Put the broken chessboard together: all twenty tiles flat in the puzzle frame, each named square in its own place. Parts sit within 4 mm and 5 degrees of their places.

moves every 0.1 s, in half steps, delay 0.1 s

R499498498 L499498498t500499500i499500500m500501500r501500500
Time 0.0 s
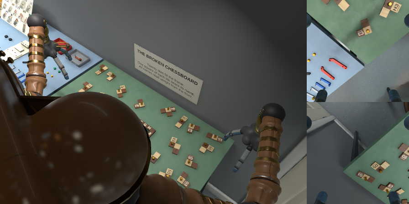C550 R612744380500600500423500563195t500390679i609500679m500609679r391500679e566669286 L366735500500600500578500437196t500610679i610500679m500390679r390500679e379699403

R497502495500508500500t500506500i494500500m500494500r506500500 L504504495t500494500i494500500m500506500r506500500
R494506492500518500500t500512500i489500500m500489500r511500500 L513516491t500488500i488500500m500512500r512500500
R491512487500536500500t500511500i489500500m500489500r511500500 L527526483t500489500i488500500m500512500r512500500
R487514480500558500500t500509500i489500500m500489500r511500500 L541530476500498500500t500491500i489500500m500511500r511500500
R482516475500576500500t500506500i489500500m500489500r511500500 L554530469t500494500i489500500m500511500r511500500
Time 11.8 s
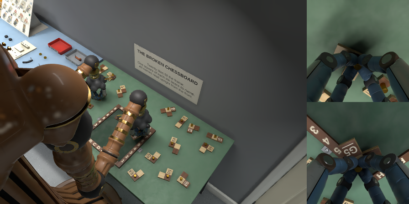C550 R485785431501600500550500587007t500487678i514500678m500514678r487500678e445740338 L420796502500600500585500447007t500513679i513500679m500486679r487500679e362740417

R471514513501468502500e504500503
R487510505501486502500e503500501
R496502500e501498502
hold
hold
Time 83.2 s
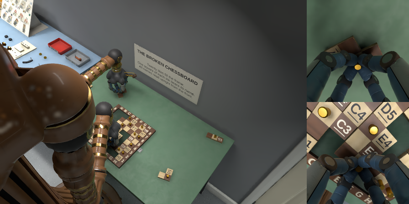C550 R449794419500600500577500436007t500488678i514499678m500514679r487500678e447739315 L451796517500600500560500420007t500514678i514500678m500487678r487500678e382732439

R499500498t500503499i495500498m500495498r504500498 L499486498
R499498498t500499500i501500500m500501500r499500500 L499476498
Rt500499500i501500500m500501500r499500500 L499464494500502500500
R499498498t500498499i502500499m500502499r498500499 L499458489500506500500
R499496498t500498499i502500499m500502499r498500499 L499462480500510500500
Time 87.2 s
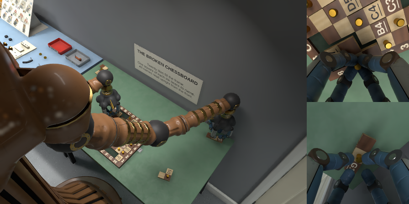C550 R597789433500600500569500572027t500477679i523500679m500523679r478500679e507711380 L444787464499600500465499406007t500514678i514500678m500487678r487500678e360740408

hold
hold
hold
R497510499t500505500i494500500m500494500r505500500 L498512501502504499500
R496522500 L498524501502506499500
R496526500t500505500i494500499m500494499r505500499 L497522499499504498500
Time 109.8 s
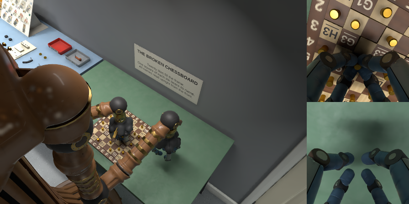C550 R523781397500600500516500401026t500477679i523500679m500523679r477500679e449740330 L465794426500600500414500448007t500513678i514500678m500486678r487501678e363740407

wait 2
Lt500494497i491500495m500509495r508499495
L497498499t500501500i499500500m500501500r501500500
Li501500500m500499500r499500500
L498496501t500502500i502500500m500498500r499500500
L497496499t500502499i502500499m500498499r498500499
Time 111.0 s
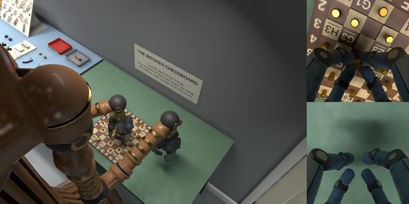C550 R523781397500600500516500401026t500477679i523500679m500523679r477500679e449740330 L463788427500600500415500447024t500522678i522500678m500478679r478501679e363740407

L448474539500482500500r499499500
L427480555498474501500
L411478567498468501500
L402476575501464502500
L396484578501462502500
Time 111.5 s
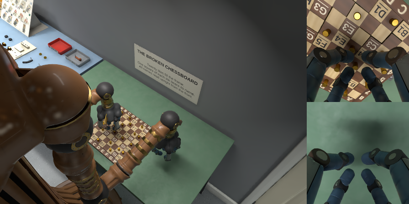C550 R522781397500600500516500401026t500477679i523500679m500523679r477500679e449740330 L444782443501600499431500427026t500523679i523500679m500477679r477500679e353740401

L395496580501462502500
L395500580501462502500
L396500578501462502500
L396500578502462504500
L399500578502462504500
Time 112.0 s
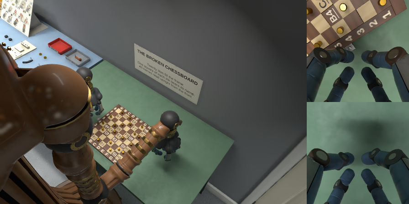C550 R522781397500600500516500401026t500477679i523500679m500523679r477500679e449740330 L415781465501600499461500408026t500523679i523500679m500477679r477500679e345739393

L409500571501466502500
L421500560501472502500
L442500544501480502500
L465500528501486502500
L483500511
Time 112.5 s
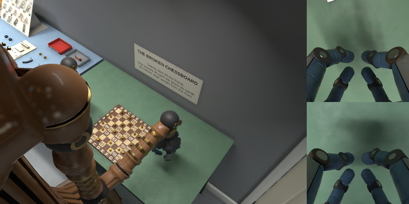C550 R522781397500600500516500401026t500477679i523500679m500523679r477500679e449740330 L397781480500600499484499401026t500523679i523500679m500477679r477500679e347739394

hold
L497498499503500501500
hold
hold
hold
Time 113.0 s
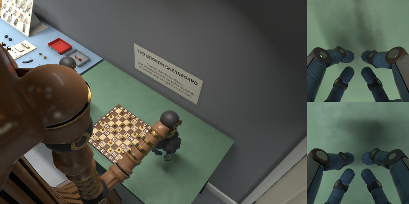C550 R522781397500600500516500401026t500477679i523500679m500523679r477500679e449740330 L396781480500600500485500401026t500523679i523500679m500477679r477500679e346739394

hold
hold
hold
hold
hold
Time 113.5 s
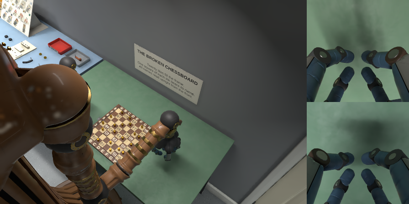C550 R522781397500600500516500401026t500477679i523500679m500523679r477500679e449740330 L396781480500600500485500401026t500523679i523500679m500477679r477500679e346739394

hold
hold
hold
hold
hold
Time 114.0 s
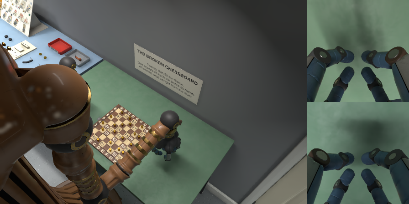C550 R522781397500600500516500401026t500477679i523500679m500523679r477500679e449740330 L396781480500600500485500401026t500523679i523500679m500477679r477500679e346739394

done
